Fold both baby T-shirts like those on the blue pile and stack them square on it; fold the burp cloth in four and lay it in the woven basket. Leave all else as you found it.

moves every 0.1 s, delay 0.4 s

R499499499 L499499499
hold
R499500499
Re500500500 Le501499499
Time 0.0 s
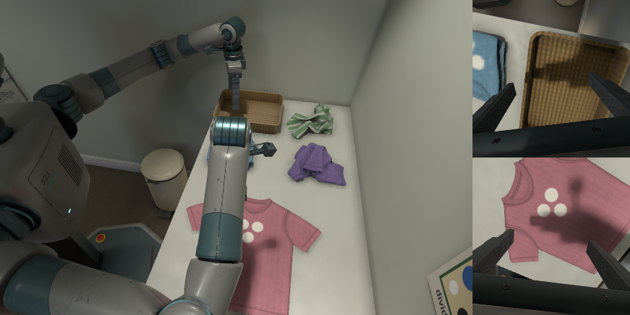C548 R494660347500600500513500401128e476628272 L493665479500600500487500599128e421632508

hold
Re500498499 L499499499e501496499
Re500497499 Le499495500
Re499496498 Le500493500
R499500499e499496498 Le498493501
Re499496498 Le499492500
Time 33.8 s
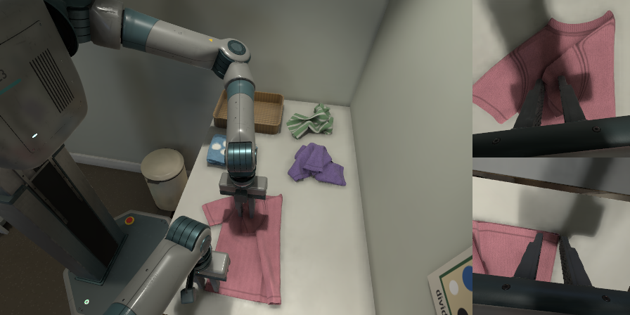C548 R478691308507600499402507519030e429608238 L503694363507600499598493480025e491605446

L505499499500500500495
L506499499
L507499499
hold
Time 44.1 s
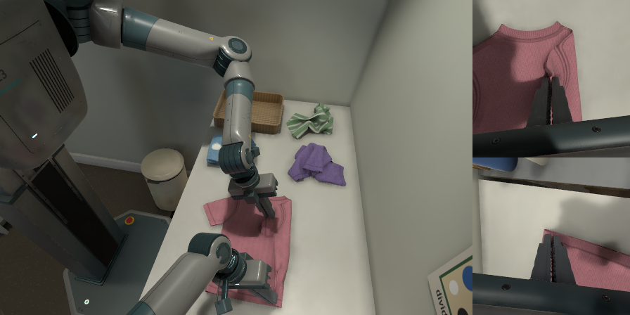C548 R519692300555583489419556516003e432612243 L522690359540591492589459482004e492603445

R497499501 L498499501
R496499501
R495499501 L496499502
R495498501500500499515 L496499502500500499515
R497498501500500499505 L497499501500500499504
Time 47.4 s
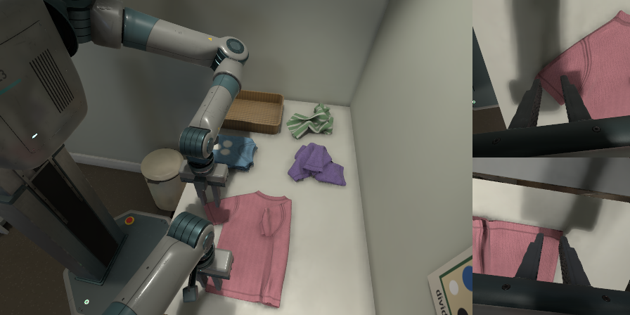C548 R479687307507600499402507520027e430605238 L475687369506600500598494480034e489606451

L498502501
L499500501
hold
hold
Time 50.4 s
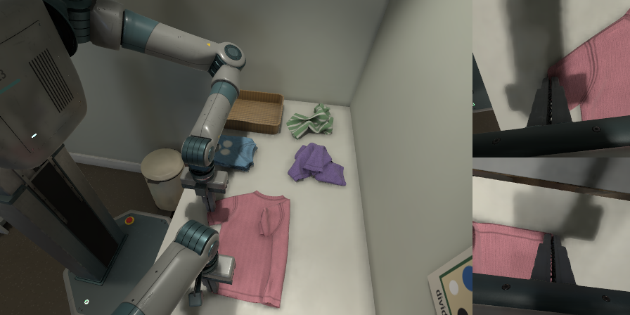C548 R480695308505600499402505520003e430609240 L475695369505600500598495480003e488611451

R501498499500500501500 L504492500500500501500
R503495499501500503500 L508485499
R505492499501500504500 L511480498500499502500
R506490500501500505500 L515476498500499503500
R506489500501500506500 L518476497500499504500
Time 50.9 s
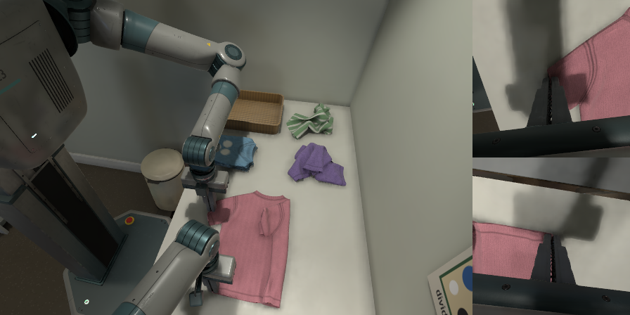C548 R480695308505600499402505520003e430609240 L476694369505600500598495480003e488611451

R507490499501500507500 L521477496500500505500
R509491499502500508500 L524478495501500505500
R510492498502500508500 L527480494501500505500
R511493498502500508500 L529482494501500505500
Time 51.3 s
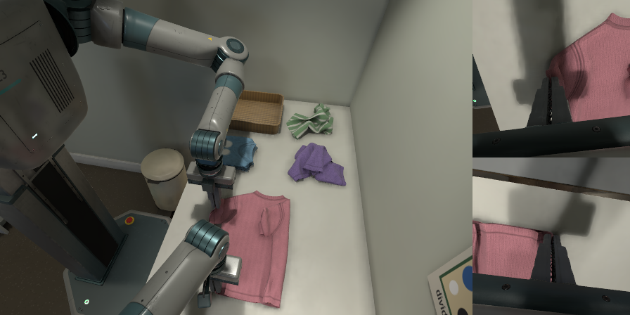C548 R483692307500600500402500520003e432608241 L480687368502600500598498481003e489606451

R510494498501500509500 L530486493501500505500
R511495499502500509500 L531489493501500506500
R511496499502500510500 L532494494502500506500
R511497499502500510500 L532497495501500506500
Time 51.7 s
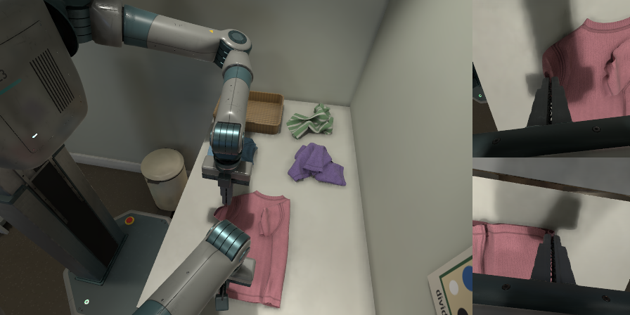C548 R486690307490599502403489520003e436605243 L490680366495600501598505481003e492600450

R510499499502500510500 L532501495501500506500
R510501498502500510500 L531505495501500506500
R510502498502500510500 L531509494501500506500
R510502497501500510500 L530512493501500505500e500504467
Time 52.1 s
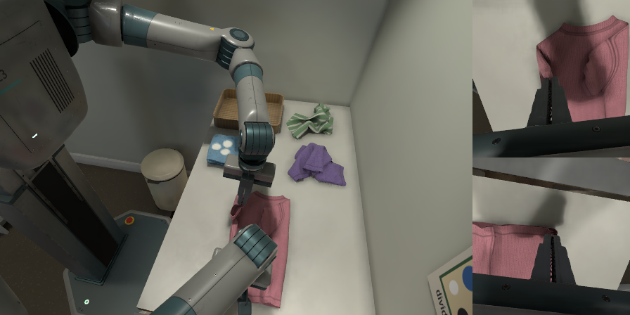C548 R490688306478597505405477519003e441604248 L501676364487599503597513481003e493597446

R509504498501500509500 L528515494502500505500e499504462
R508505499501499509500 L525517495502500505500
R507505499501499508500 L521518496501500504500
R506504499501500506500 L517519496501500503500
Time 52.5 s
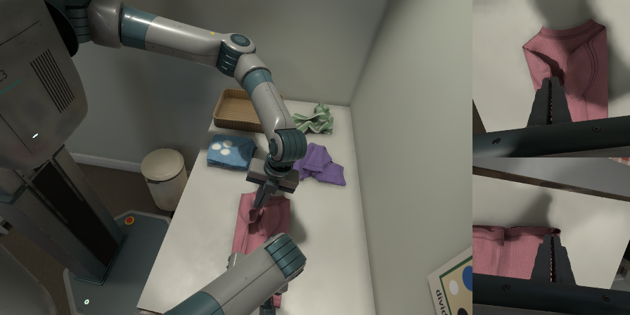C548 R494689305465593508409464519003e447605255 L513679362479598504596522481003e494597438

R504504499501500504500 L512517498501500502500
R501503500501500503500 L508513499
R500502501500500502500 L504506500500500500500
R499500501
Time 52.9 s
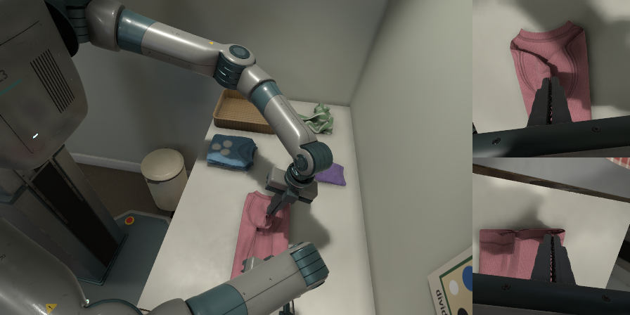C548 R498691304454589509413454517003e452606265 L523685359472596506594529481003e493599425

hold
hold
hold
R499499500
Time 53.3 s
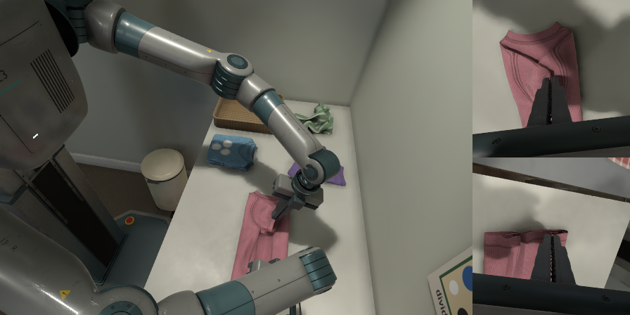C548 R499692304451587510415450517003e455607270 L526690359470595506593530482003e492602417

hold
R499499500
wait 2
R498499500 L498499501500500501515
R497499500500500500515 L498499501500500501507
R496499500500500500506
R496498501 L499499501500500500505
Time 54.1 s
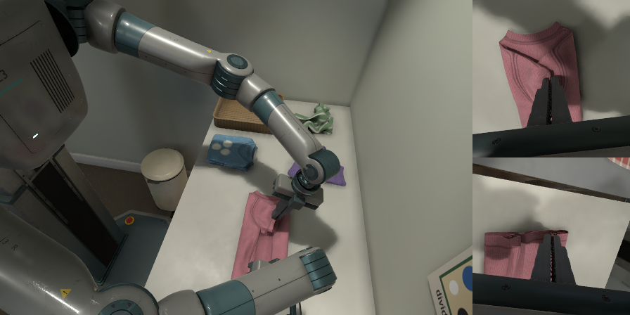C548 R499692304451587510415450517003e455607270 L526690359470595506593530482003e492602417

R496498501500500500506 L500499501500500499507
R498496501500500500513 L501498500
R500493500500499499500 L501494500500501499506
R502489500500498497505 L501489500499502499510
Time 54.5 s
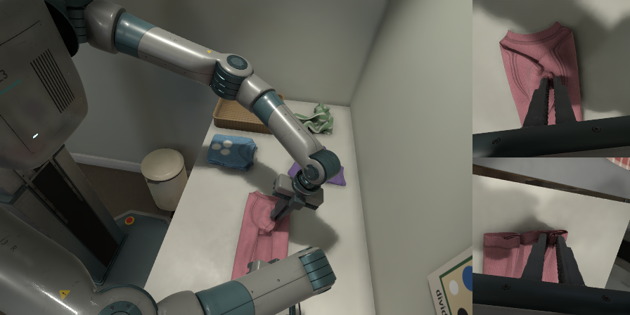C548 R498692304451587510415450517009e455607269 L526690359469595506593531481010e491602417

R504485500501497495500 L501483500498503499500
R505482500501495493504 L501479500498505498513
R505483500502494492500 L501481499498507498500
R503487500502493492500 L502486500497508498500
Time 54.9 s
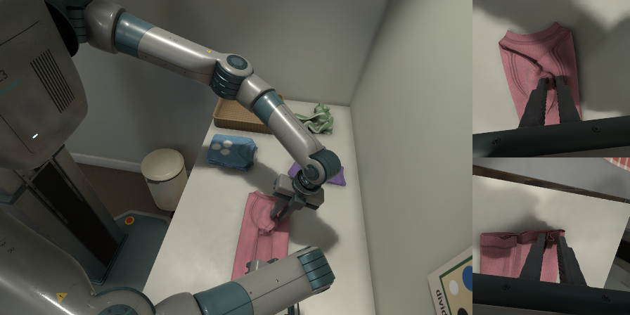C548 R498691304451587510415451517021e454607268 L526689359470595506593530481017e491602416

R501492499502491492500 L502491499497509498500
R499494499502489491500 L502493498496511498500
R498495500503487491500 L501495495496513498500
R497495500503486491500 L500496493496515497500
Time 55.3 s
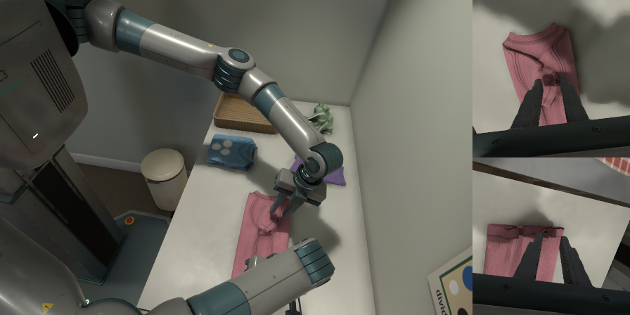C548 R500686304458590508410457511030e453603263 L527683358473596506593528475030e493598419

R496496501503484491500 L499496490495516497500e501495493
R496497501503483490500 L499497489495517497500
R496497500503481490500 L499497489495518497500
R496497500503481491500 L498498488495519497500
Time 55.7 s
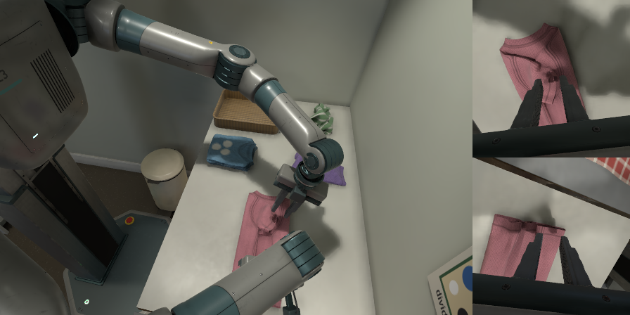C548 R500684303467594506405467498030e450601257 L528681357476597505589524462030e494597421

R496497500502480491500 L499498487495520497500
R496498501502480491500 L498498487496520497500
R496498500501481491500 L497498487496520497500
R495499500501482491500 L497497487496519497500
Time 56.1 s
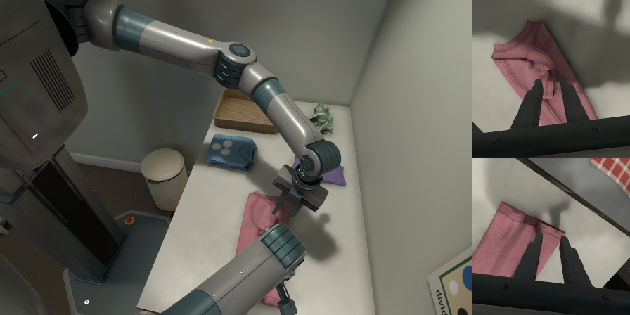C548 R499683303478598504405480477030e446600252 L528680353480598504580519442030e494595419

R495500500500482492500 L497498486497519497500
R495500501500482492500 L498499486497518497500
R496500501499482492500 L497501485497518497500
R496500501499481492500 L497501485497518497500
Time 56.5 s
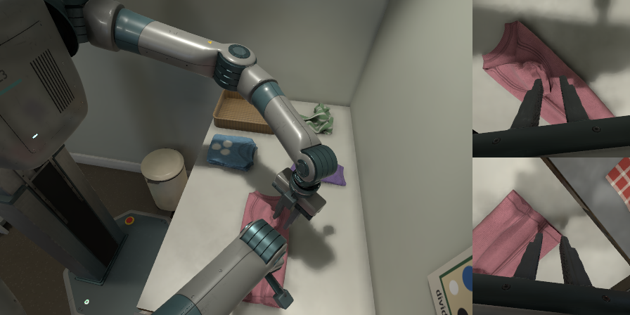C548 R498682303489599502412491453030e442599247 L528680348485599503563512423030e494595417

R497501501499481493500 L497501483498519497500
R497501501499481493500 L497501482498519497500
R496502500499481492500 L497502481498519497500e495499481
R496502500499481492500 L496502481497519497500e496499482
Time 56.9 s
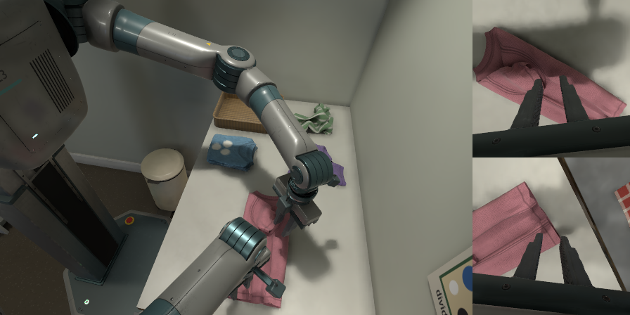C548 R497683303499600500425500434030e439599243 L527680343489599503543507410030e493595414

R495503501498481492500 L496502481498519497500
R495503501498481493500 L495503481498519497500
R495504501498481493500 L494504480498519496500
R496504500498482493500 L495504481498518496500
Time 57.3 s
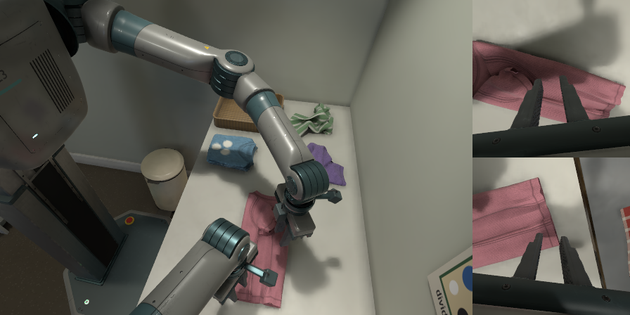C548 R496683303509600500443505418030e436598240 L527681336493600502521504402030e492595408

R497503500498485495500 L496503484498515497500
R498502501498489496500 L497502489499511498500
R499500501499494498500 L497501494499506499500
L498500498
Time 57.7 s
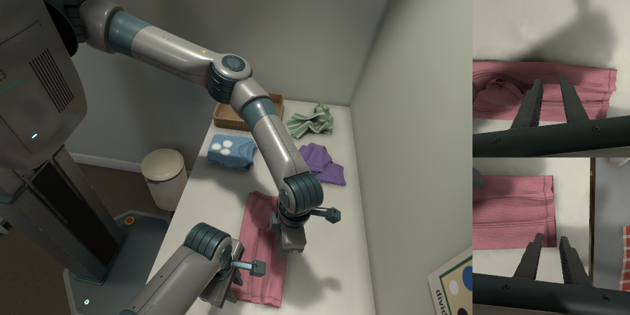C548 R495685303518598501465508407030e432598237 L525682328497600501497501400030e490595402

hold
R499499501500500500500 L499499501500500500500
hold
hold
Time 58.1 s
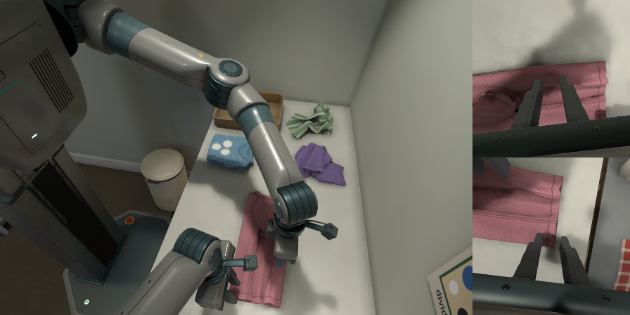C548 R494686303523597502481507402030e430598235 L524683323500600500481500402030e489596399

hold
R499499503 B500499500
R500499505 B500497500
R501499507 B500494500
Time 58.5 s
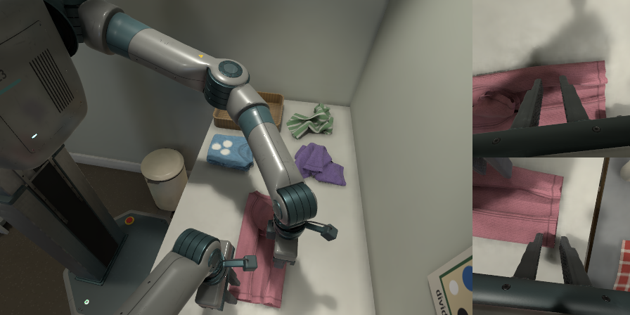C548 R494686303523597503481507402030e430598235 L524684323500600500481500402030e489596398

R501499509 B500491500
R501499511 B500489500
R502499514 B500488500
R503499516 B500487500
R503499518 B500486501
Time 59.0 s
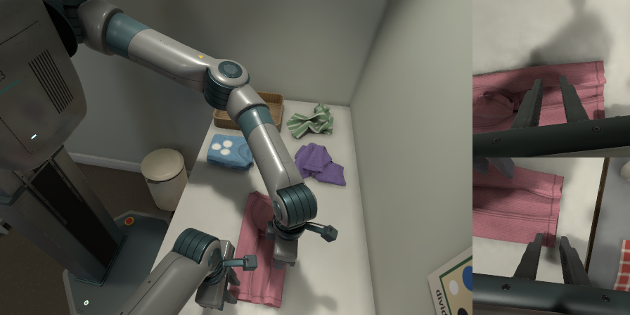C548 R494686303523597503481507402030e430599234 L524684322500600500481500402030e488596397

R503499519 B500485501
R503499518 B500485500
R503499518 B500485500
R502499517 B500485500
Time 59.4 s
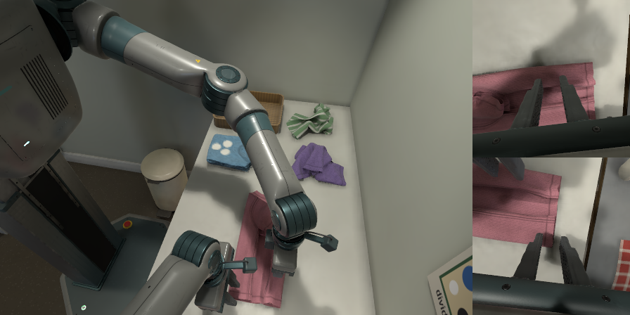C548 R494686302523597503481507402030e432600232 L523684316500600500481500402030e487596392

R502498517 B500486500
R502498515 B500488500
R502499514 B500490500
R502499512 B500491500
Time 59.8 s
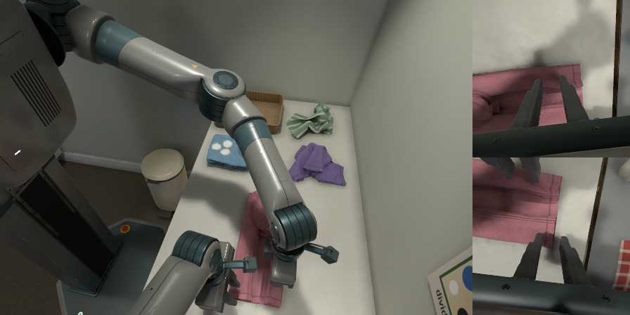C548 R494686302523597503481507402030e435601230 L522684310500600500481500402030e486596386

R501499510 B500493501
R501499506 B500496501
R500499504
hold
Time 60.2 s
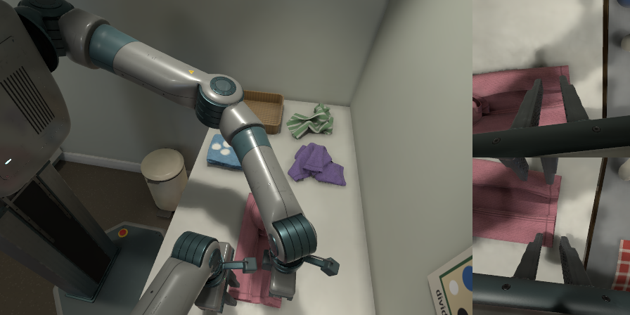C548 R494686302523597503481507402030e437602228 L520684305500600500481500402030e485596380

hold
hold
hold
R499503501500500501500 L498505496501500500504
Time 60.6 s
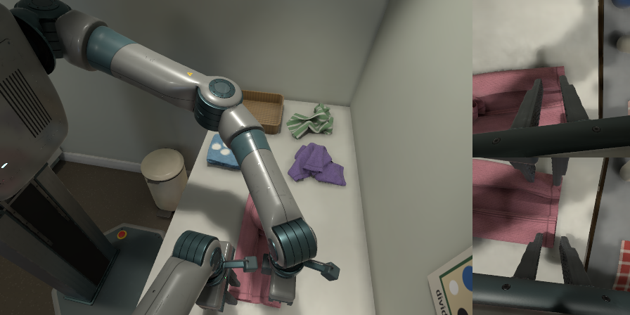C548 R494686302523597503481507402030e438603228 L520684303500600500481500402030e484596379

R498507502500500502505 L498512492503500499500
R498511503500500502500 L496517489504501499500
R497511502500500502500 L496516488504501498500
R498508502500500501497 L497510492
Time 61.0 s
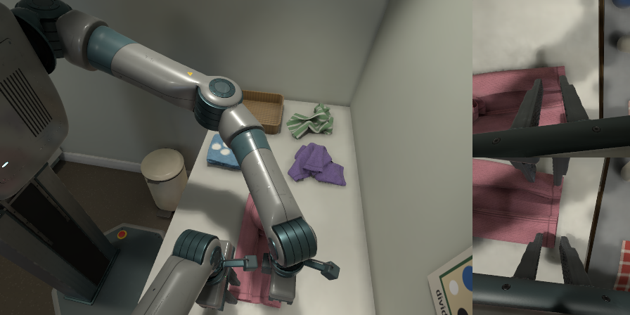C548 R494686303523597503481507402030e438603228 L520684303500600500481500402030e484596379

L498504497
L499500501500500499503
L499499502500500500500
L499499502500500500495
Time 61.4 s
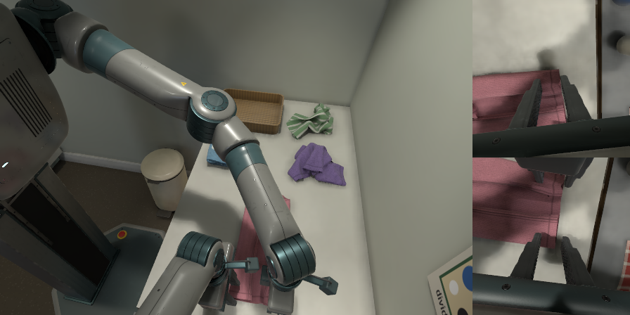C548 R494690303521598503481507402035e438604230 L519689300500600504480504402034e480599370

hold
hold
hold
hold
